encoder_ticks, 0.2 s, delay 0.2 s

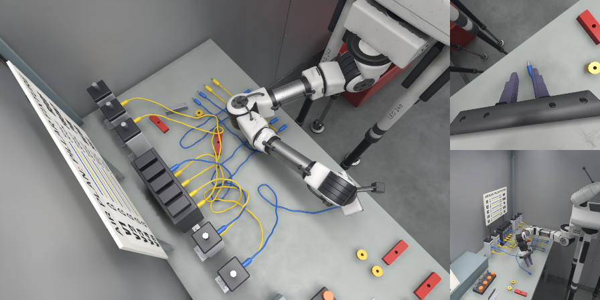R joints 29 79 -76 124 115 -92 -57, 481 251 968, -45 21 -87, 43 90 0, 26. Torso joints 633. Base. Camera 885 192 1846, -23 -32 -92, -76 64 -3
2378,2950,1181,3458,3352,1004,1402,26,633,0,0,2048

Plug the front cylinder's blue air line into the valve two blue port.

2352,2927,1147,3451,3316,1010,1377,26,633,0,0,2048
